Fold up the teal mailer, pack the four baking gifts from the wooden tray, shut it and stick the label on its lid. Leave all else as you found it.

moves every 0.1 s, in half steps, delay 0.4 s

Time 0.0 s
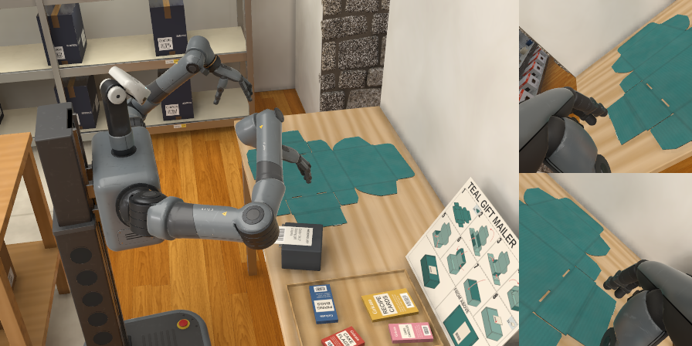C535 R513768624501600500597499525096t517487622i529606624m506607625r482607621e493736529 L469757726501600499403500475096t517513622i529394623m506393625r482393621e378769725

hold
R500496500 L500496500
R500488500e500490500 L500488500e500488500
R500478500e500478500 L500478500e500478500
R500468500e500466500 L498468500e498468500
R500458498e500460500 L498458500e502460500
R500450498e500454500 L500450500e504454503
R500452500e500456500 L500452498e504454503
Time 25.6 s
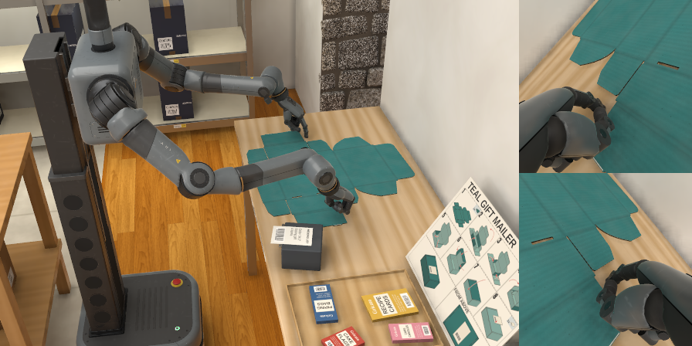C535 R549802617487599492583515554000t536578595i530613619m506540565r487538559e451742584 L520801742484599502402484512000t535423595i530388620m506460565r487463559e415748754

R418502490i499494503 L432502493499504504500i500504501
R418504490499504504500 L438502496499504504500i500504501
R416504490499504504500i500497501 L440502497502506502500i500504502
R416504492499506504500i500498501 L442502495502506502500i500504502
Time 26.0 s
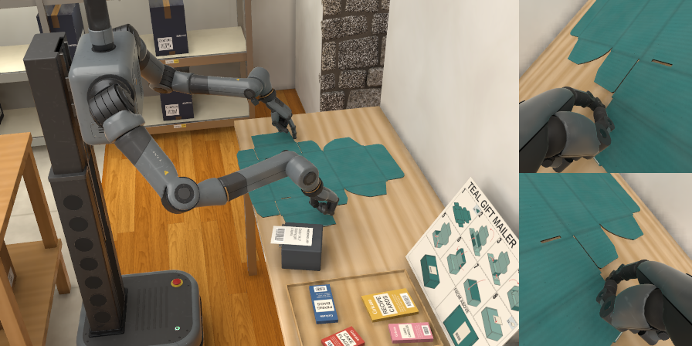C535 R535802616487599491583515553000t536578595i530612620m506540565r487538559e440748576 L507801741484599502402484512000t535423595i530388620m506460565r487463559e404751757

R422504491497506504500 L448502496499506504500
R432504493497504504500 L458504498499506504500i500503501
R454502495499502504500i500497501 L472504499
R476502495499502504500 L486504499
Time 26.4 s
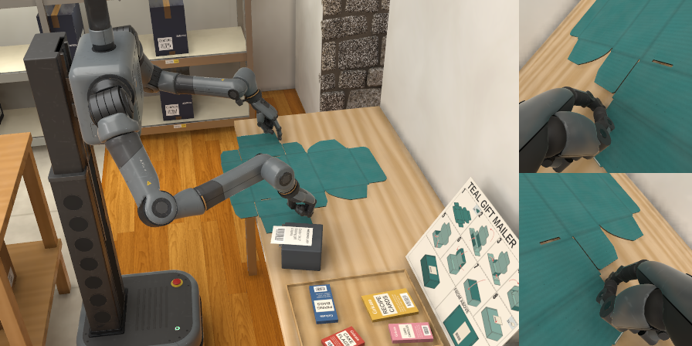C535 R518802614487599492585515551000t536578595i530611621m506540565r487538559e426753568 L494801740484599503403484516000t535423595i530390620m506460565r487463559e391752760

L494504499
R498504500i500498500
Ri500497500
Ri500496501
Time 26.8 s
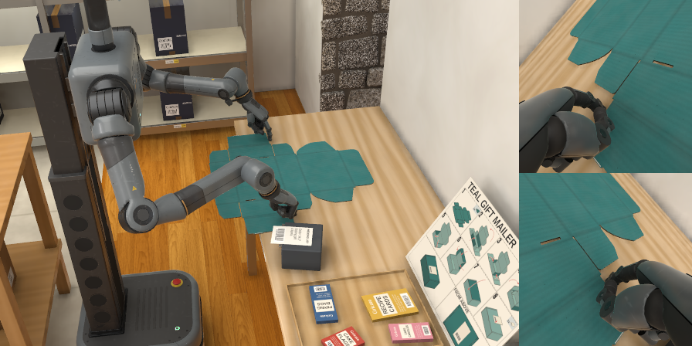C535 R507802613486599492586516548000t536578595i530611621m506540565r487538559e414755563 L487800739484599503403484518000t535423595i529390621m506460565r487463559e383751762

R498500500i499494501 L498502500
R498490502 L502492502500502502500
R496478509500500500500i499494502 L506482503500506500500
R480468531503502493500i500499501 L511476508495512495500i500500501
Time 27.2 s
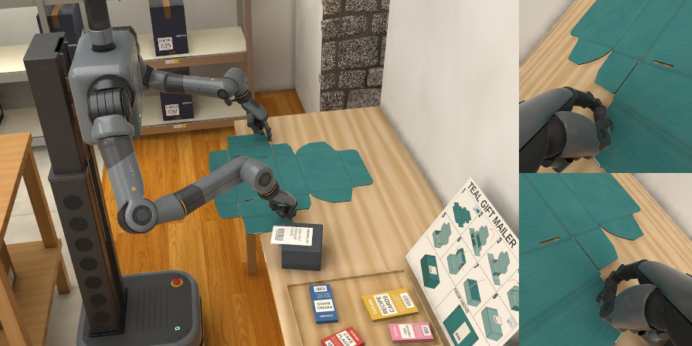C535 R506802613486599492587516547000t536578595i530612620m506540565r487538559e413755563 L486800739484599503403484518000t535423595i530390620m506460565r487463559e383751762

R457468553505506487500i500502500 L513480515492520490500i500498500
R445482573507508483500i500504499 L513490519489528486500i500498499
R445498587508508481500i500504499 L512496521487530483500
R451508596508508479500 L515500519485530485500
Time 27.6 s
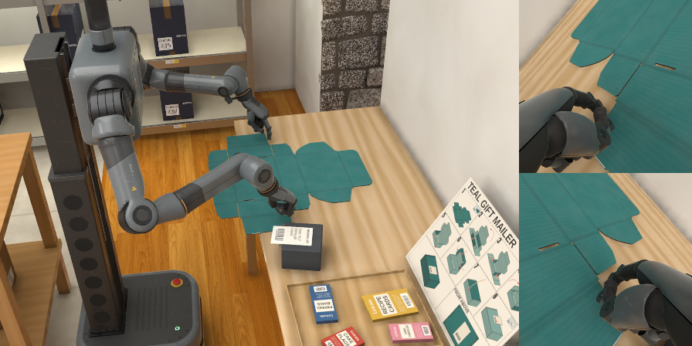C535 R506799615487599493587515547000t536578595i529605621m506540565r487538559e413755563 L487798739485599503404484522000t535423595i529393621m506460565r487463559e383750762

R453514599510508480500 L517500518485530485500
R455516597510506480500 L519498518485530483500
R455518599508508479500 L519500516487532483500
R455516599508508479500 L519498516487532483500
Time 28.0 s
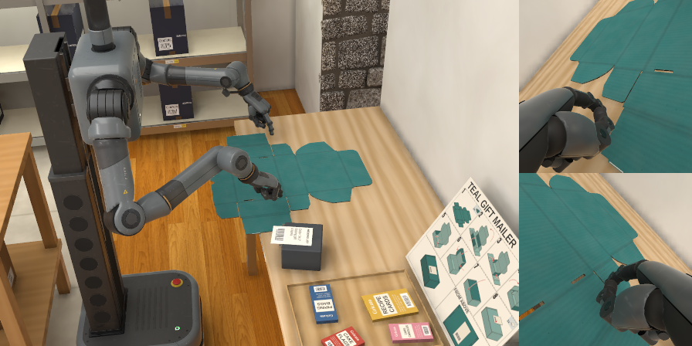C535 R495796631500600498590501543000t536578595i529610621m506540565r487538559e403759567 L490796743495600496409497542000t535423595i529391621m506460565r487463559e383747766

R455516599508508479500e449512564 L520500514485532483500
R456518600510508480500e458506559 L522500512485530483500
R456518600510506480500e484504542 L522500510487530485500
R460518594508506481500e519506518 L525500509487532485500
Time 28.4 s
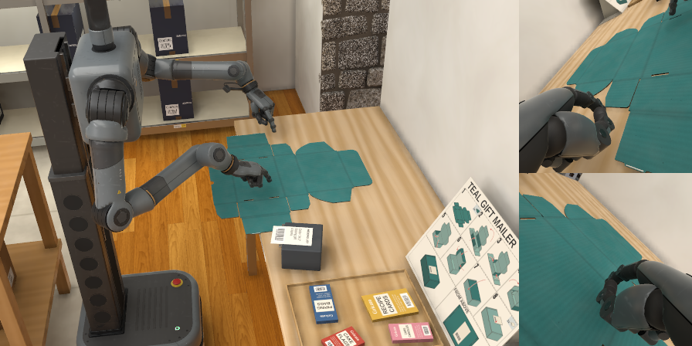C535 R485800653515599504592484537000t536578595i530610621m506540565r487538559e391765580 L495796746505599486422512561000t535423595i530390621m506460565r487463559e386744768

R464522581507506483500e542508506 L526504505487532483500
R478532551506504489500e536504503 L527510499487530483500
R489538524e529502495 L525512497487528485500
R497530507e526500491 L517508495492520490500
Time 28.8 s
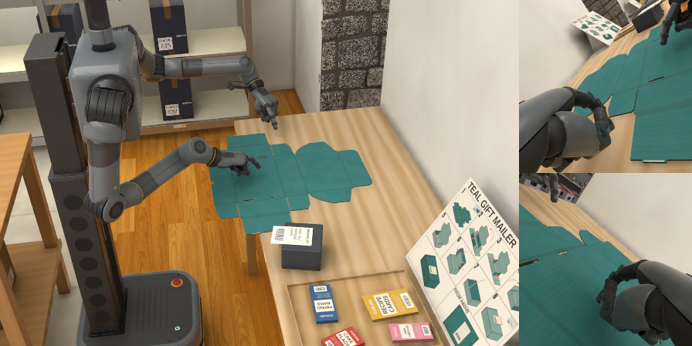C535 R476803675530595509590468530000t536578595i530610621m506540565r487538559e383767592 L500796749512596474441528575000t535423595i530390621m506460565r487463559e394745767

R500520500e522500490 L511504496495512493500
R500510498
R500508498t500499501 L500500500500502500500
Rt500498501i500498501 L500502502
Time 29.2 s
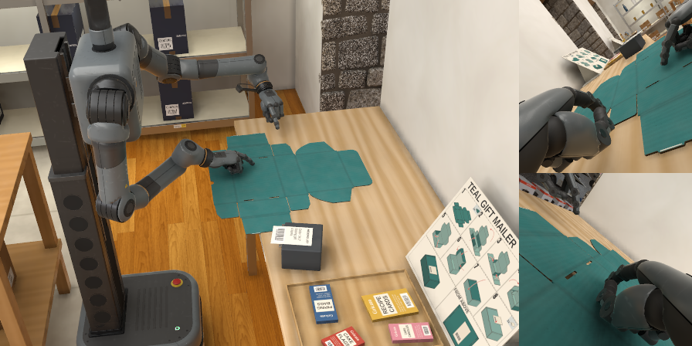C535 R472810685537592511588461527000t536578595i530610621m506540565r487538559e390768594 L505798748516591461462542582000t535423595i530390621m506460565r487463559e409744762

hold
Rt500497502
R500508498498500500500i500497501
R500508498499500494500t500497503
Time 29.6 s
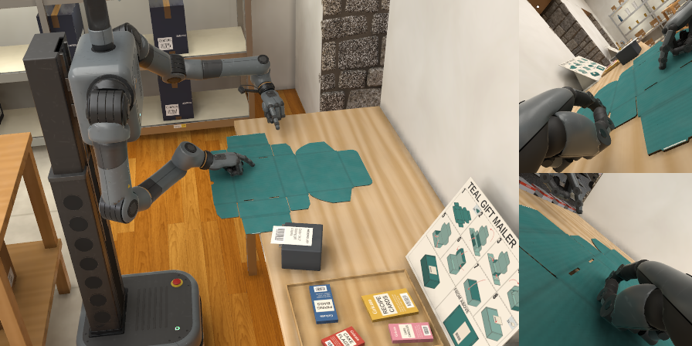C535 R472811685538592512588460527000t535579593i530611620m506540565r487538559e393768592 L506798747517590459467544583000t535423595i530390621m506460565r487463559e413743761

R500510498500500488500t500497504
R502512500501502482500
R502512500503502474500t500496504
R502514500504500470500
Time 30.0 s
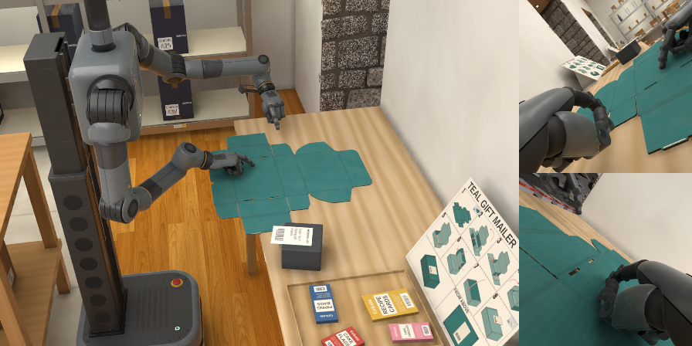C535 R472811685539591512587459527000t535578592i530611620m506540565r487538559e393768592 L506798747516590459466544583000t535423595i530390621m506460565r487463559e414743761

R502514500504500470500t500497504i500498501
R504514499504500470500t500497504 L501500496
R504512499503500472500 L502502490498500500500
R504510499502500478500 L508508471494502497500
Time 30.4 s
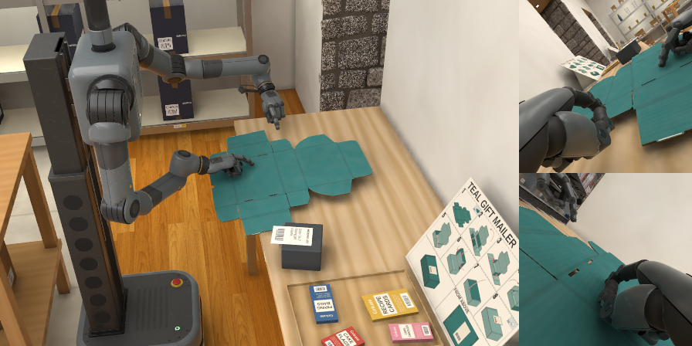C535 R473812685554583514579444525000t535578594i530610621m506540565r487538559e395768591 L506798748517590459466544583000t535423595i530390621m506460565r487463559e413743761

R502508498501500486500i500499500 L514512450489502496500
L519514434487502495500
R502504498t501497502 L520514428487504495500
L520512426489504496500i500499500
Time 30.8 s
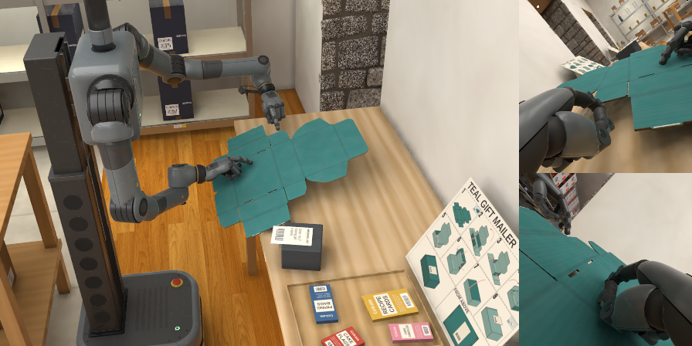C535 R474813686571569517565428522000t535577595i529609621m506540565r487538559e400768591 L506799746517589458466545583000t535423595i530390621m506460565r487463559e413743760

L520508428493506497500
R502502498497500504500t500499500 L519504432494506497500
R502502498497500507500t499500500 L517504442496506499500
R502500498497502518500t500501500i500499500 L509504463
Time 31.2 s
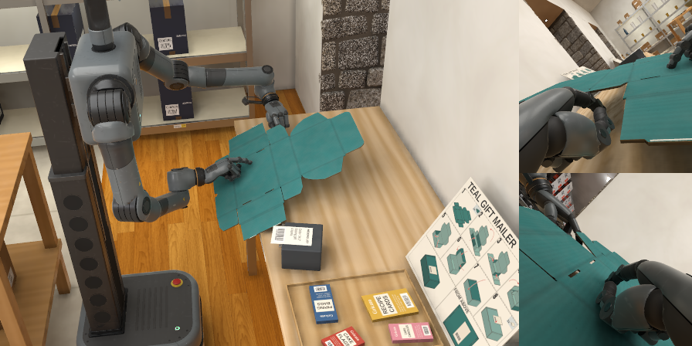C535 R474813686574565518562425522000t535576596i529609621m506540565r487538559e402768591 L510801732518584450470554579000t535423595i529391621m506460565r487463559e417746755

R500498498495502527500t500501500 L505500483
R500496498494500533500t500502499i500498501
R502498498493500537500 L500500498500500498500
R504500499492500539500t500501499i500497502
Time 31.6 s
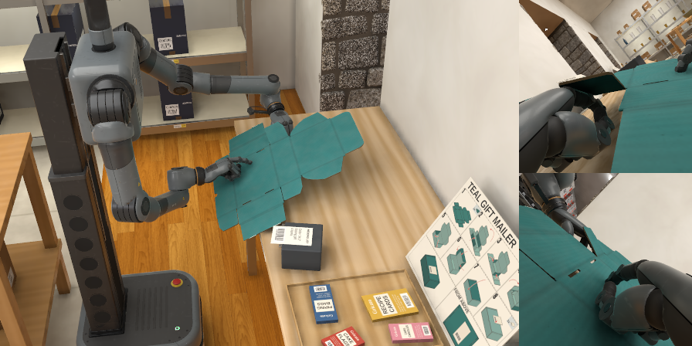C535 R474813686571568517564427523000t535575596i530611620m506540565r487538559e402768591 L514802718517582445474557578000t535423595i530390621m506460565r487463559e421748748

R507504497492500539500e476502520 L502502498500502500500i500499499
R509508498491500539500e499502516 L503498496502506500500
R510512500491500539500i499494503e516504513 L501492494504510501500i500497498
R510518500492500533500i499492503e518504514 L488480488508516502500
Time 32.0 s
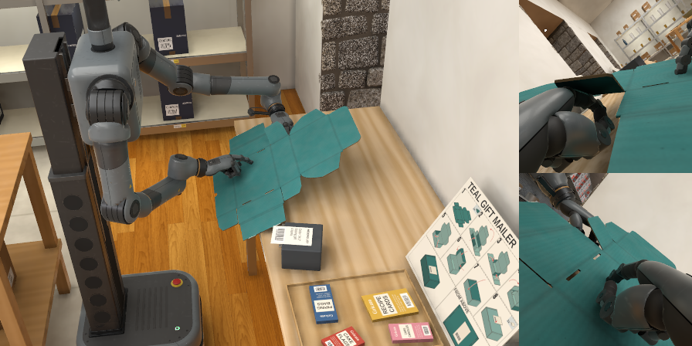C535 R472811685554583515579444525000t535577595i530613619m506540565r487538559e395768591 L514802717518582445475557578000t535423595i529391621m506460565r487463559e422748747

R510522500491500525500i499492504 L475470481514520503500
R510528500i499491504 L458472476522518504500e455506534
L446480475527514505500
Ri499493503 L439492476533510506500i501493497
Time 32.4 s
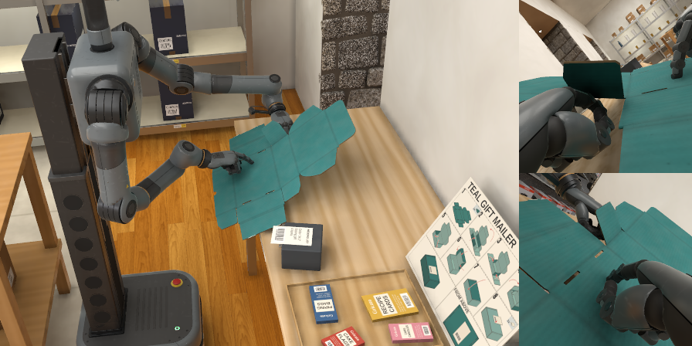C535 R471809685536592514589461526000t535577595i530614619m506540565r487538559e393768592 L513801716515583446478556580000t535423595i529394622m506460565r487463559e423747747

Ri499492503 L440502482533506506500i501494498
L448512484526506505500t501498498i501495498
L458520488518508503500t501499499i500496499
Ri499493502 L462526485511512504500i500496499
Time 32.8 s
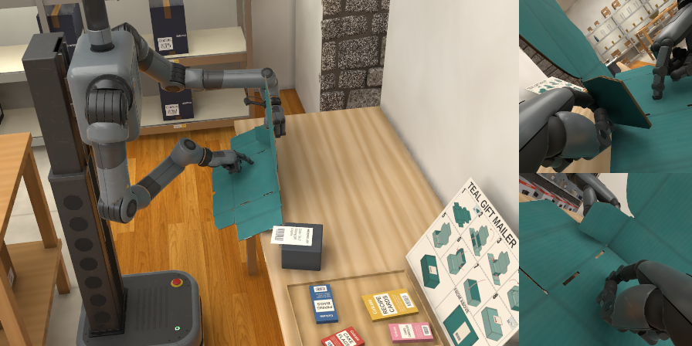C535 R470808685535593513589463525000t535577595i530613620m506540565r487538559e393768592 L504795713507591460484541590000t535424596i529392621m506460565r487463559e415748754

R502502500500500500500 L502502500500500500500
Ri499491502 Lt501500500
Li500503502
Ri500497501 Lt500501501
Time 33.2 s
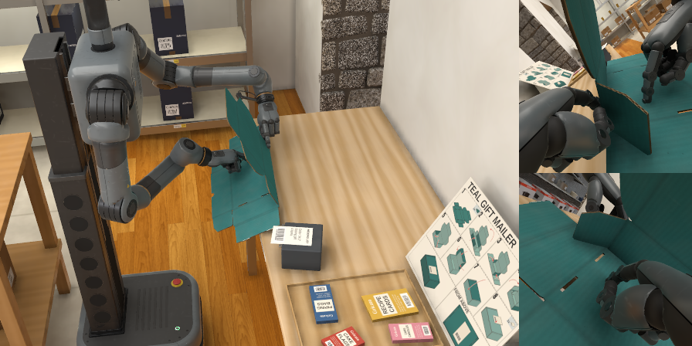C535 R470808686535593514589462526000t535577595i530612620m506540565r487538559e393768592 L499793714507596473479528594000t535422594i530386619m506460565r487463559e406748759

Ri500497501 Li500504502
hold
Ri500499500
Li500501500
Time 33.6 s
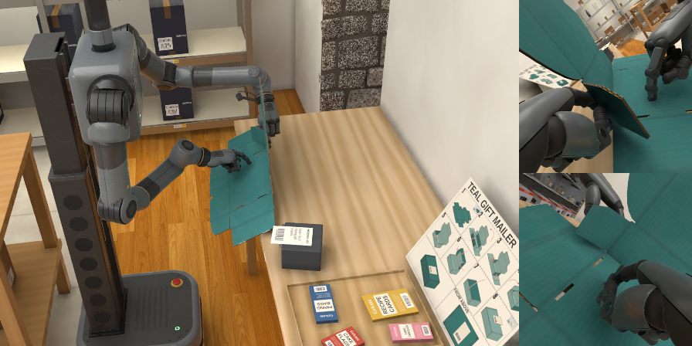C535 R470807686538591515588460525000t535577595i529605622m506540565r487538559e392768591 L499793713507596472478529593000t535422594i530386619m506460565r487463559e406749759

Ri500501500
Ri500501500 L502502500i500501500
R502504500498504502500i500502500 L508504500494500499500i500502500
R500502500498506502500i500503499 L518508499488500498500i500502500
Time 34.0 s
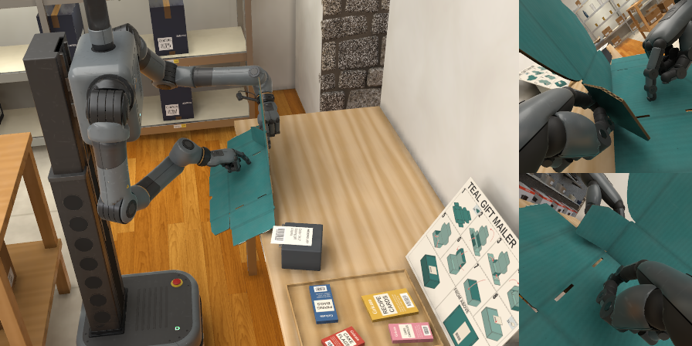C535 R470807686537592515588461526000t535577595i529604622m506540565r487538559e392768591 L499793713507596472479529593000t535423594i530389621m506460565r487463559e406748759

R500502502495510505500i501504499 L528512501486502497500
R500504502493512507500i501505499 L535514501484504497500i500501500
R502504502494508509500 L537516499482504497500i500499500
R502504500496504511500i500504499 L535518499482502497500i500499500
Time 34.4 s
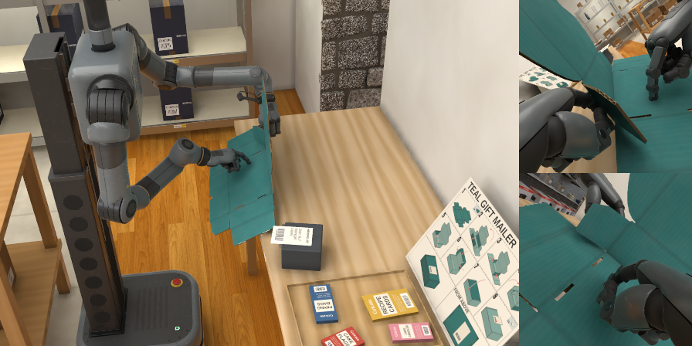C535 R470807686537592514588460524000t535577595i529605622m506540565r487538559e392768592 L501793713508595470479531593000t535423594i529391621m506460565r487463559e407748758

R504504499496502511500 L527520499482502497500
R504504499496502511500 L518520499484502497500
R504504499498500512500e513500505 L515522499486500497500i500499500
R504506499498500512500i500501499e522500500 L511520498486500497500
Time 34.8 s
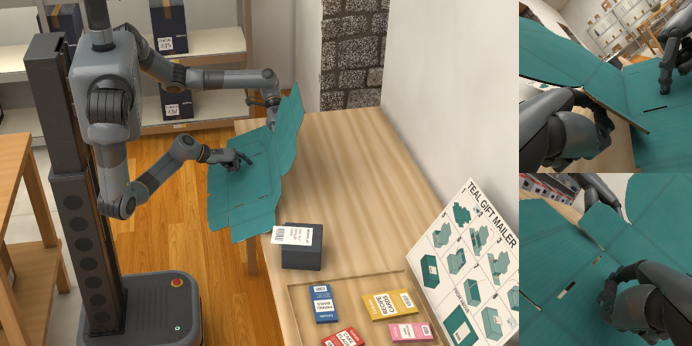C535 R470808686534594508592465520000t535577595i529610621m506540565r487538559e391768596 L508796713509590458482543588000t535423594i529392621m506460565r487463559e415748753

R506506499496500511500e522500500 L508518500490500498500
R506506499496500509500 L506512499494500499500i500499499
Re512500500
Li500498499
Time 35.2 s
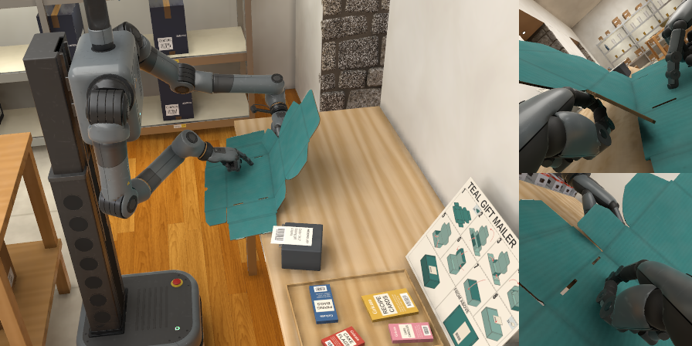C535 R470808686527596506594472520000t535577595i530612620m506540565r487538559e392769598 L512801712510584447484554583000t535423594i529391621m506460565r487463559e423747748

Ri500499500
hold
R502508498
R502510498 Li500499500
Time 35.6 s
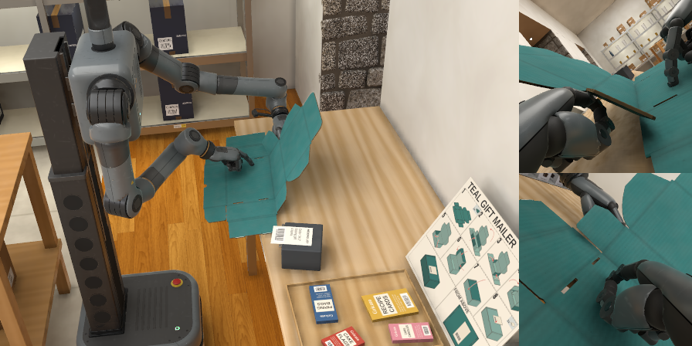C535 R470808686524597505595476521000t535577595i530612620m506540565r487538559e395768598 L513802712510582444484557581000t535423594i529391621m506460565r487463559e428745745

R502512498499500506500i500499501
R502514498i500498501 L500500500500502500500
R502516498i500498501 L498496498500508500500
R502518498497502506500i500497501 L498484491504518499500
Ri500497502 L493478484506528499500
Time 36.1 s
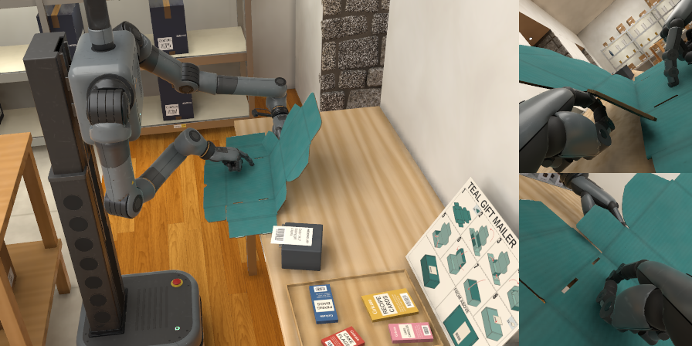C535 R470808686524597505595476520000t535577595i530612619m506540565r487538559e395768598 L513802712510582444484557581000t535423594i530390621m506460565r487463559e428745745

R502516498497500507500i500497502 L487474481508534502500
L486476479508532502500
Ri499493503 L489486486508522502500
R502512498i499492503 L493494493504512501500
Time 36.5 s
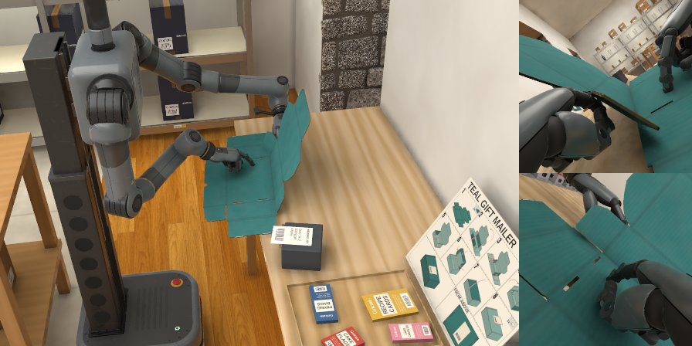C535 R470808687524597506595476520000t535577595i530614618m506540565r487538559e395768598 L512800711506583445492555583000t535423594i529390621m506460565r487463559e430743744

Ri499492504 L497498495
Ri499491504 Lt500498499
Ri499490504 Lt500498498i500498499
Ri499490504
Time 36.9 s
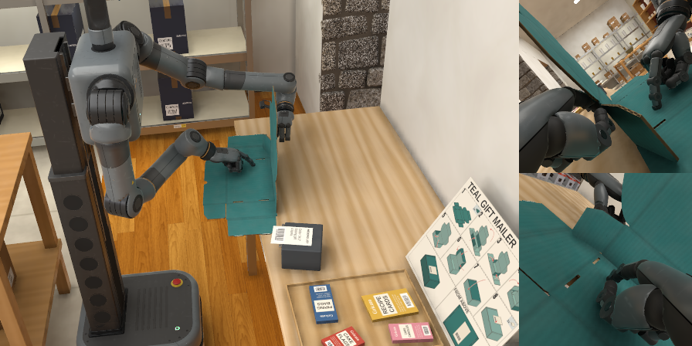C535 R470809686523597506595476520000t535577595i530615619m506540565r487538559e395768598 L509797708495586449508551586000t535424595i530390621m506460565r487463559e434740743

Ri499490504 L501500496502500500500t500497498
L497496493504502499500t500497497
Ri499489503 L493494493506502499500
L487494491508502500500t500497497
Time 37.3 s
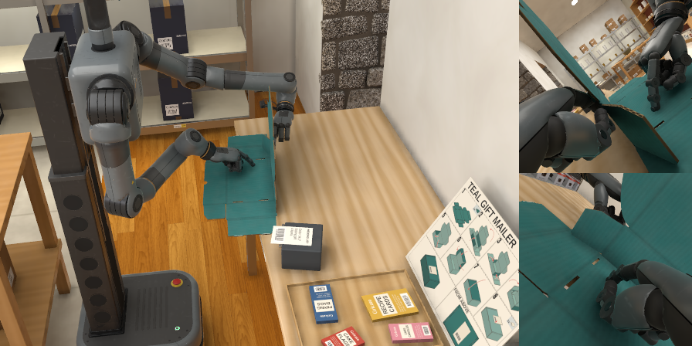C535 R471809686523597506595476520000t535577595i530613620m506540565r487538559e395768598 L508796708495586449509551586000t535424596i530390621m506460565r487463559e435740743

Ri499490503 L483494491513502498500
Ri499490504 L479496492513502498500t500497497
L477498494512502500500t500496496
Ri499490504 L475504493512502500500i500501500
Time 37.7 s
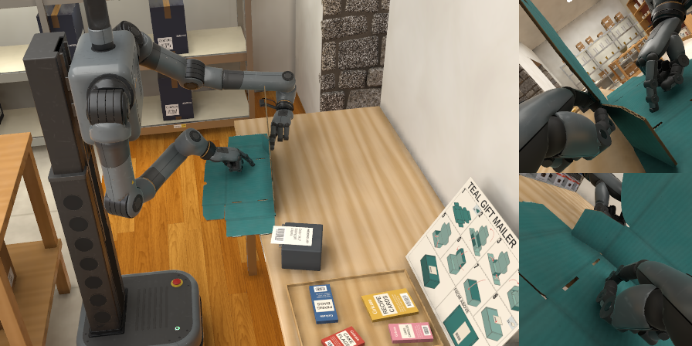C535 R471808686524597506595476519000t535577595i530612620m506540565r487538559e395768598 L507795707494588452510548587000t535424595i530389620m506460565r487463559e433741744

Ri499489503 L479506494510502500500
Lt500501500
Lt500502502
Ri499489504 Li500497499
